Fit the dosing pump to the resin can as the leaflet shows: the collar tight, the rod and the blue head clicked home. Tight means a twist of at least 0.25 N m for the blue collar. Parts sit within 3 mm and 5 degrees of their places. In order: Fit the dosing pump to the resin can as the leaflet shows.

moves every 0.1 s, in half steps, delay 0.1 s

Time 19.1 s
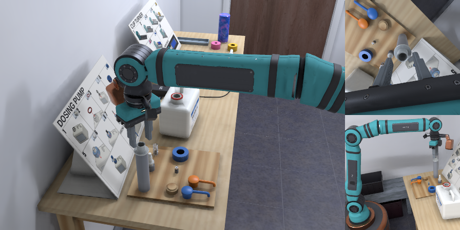C534 R477652446500600500425500434041

R500522500
R500514500
hold
hold
hold
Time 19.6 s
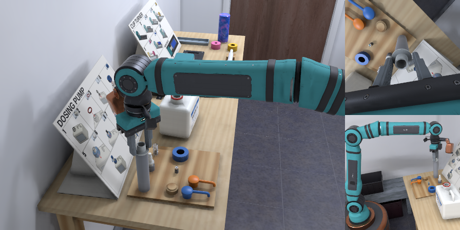C534 R477658446500600500425500434041

R503498500500500500493
R506498500
hold
R506496500500500500493
hold
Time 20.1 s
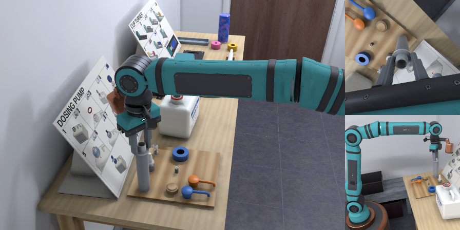C534 R477658446500600500425500434027

R503498500500500500493
hold
R502498499500500500493
hold
R502498499500500500493
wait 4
R503498503
hold
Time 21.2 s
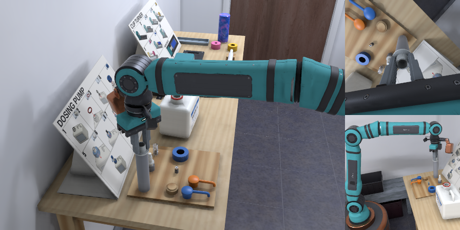C534 R477658446500600500425500434023

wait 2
R503496500
R503492500
R504482502
R504472502
R503460500
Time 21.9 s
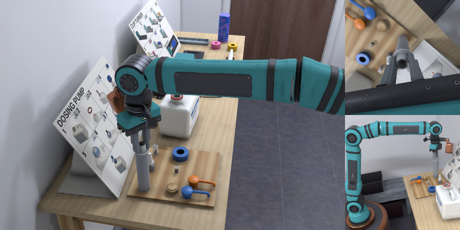C534 R477657446500600500425500434023

R503448500
R504436499
R504426499
R506418500
R504412502
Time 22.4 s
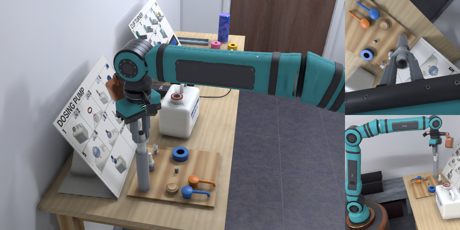C534 R478646446500600500425500434023

R504410502
R501410502
R501410502
R500408500
R503410503
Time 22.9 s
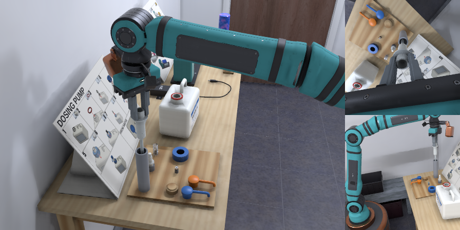C534 R478627447500600500425500434023

R506416510
R514432532
R521452556
R525474573
R526488580
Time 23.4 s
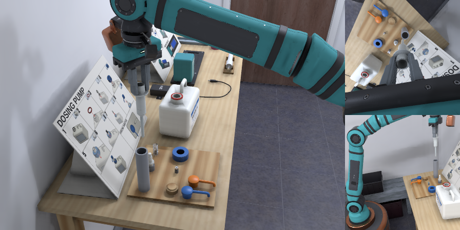C534 R479611451500600500425500434023

R528496582
R529498583
R529500583
R529500583
R532500583
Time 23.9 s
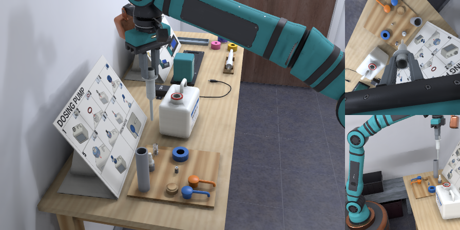C534 R484610469500600500425500434023

R532500583
R530500585
R529500586
R527500584
R529500583
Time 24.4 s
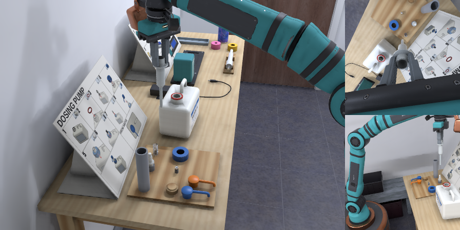C534 R490611487500600500425500434023

R530500582
R531498579
R528500579
R525498576
R524498571
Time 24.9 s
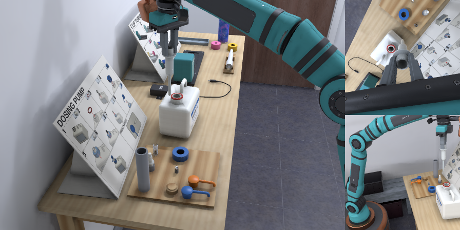C534 R496611505500600500425500434023

R523500564
R520508554
R516516544
R512522529
R508526519
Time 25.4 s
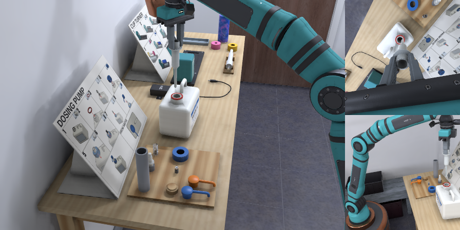C534 R500613519500600500425500434023

R505524509
R504520502
R503512497
R502508496
R500502497
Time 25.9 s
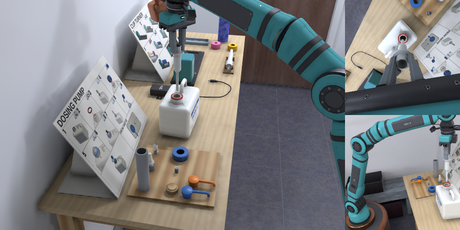C534 R502618522500600500425500434023

hold
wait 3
R502496496
R500496494
hold
hold
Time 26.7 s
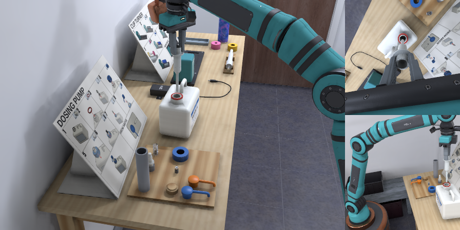C534 R501619522500600500425500434023

hold
R500502497
R500510497
R499522496
R500534494
R499542496
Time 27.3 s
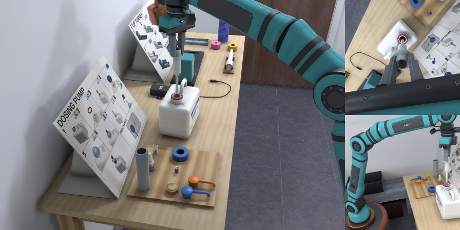C534 R501621521500600500425500434023

R500544497
R497546497
R497546497
R499546496
R500544497
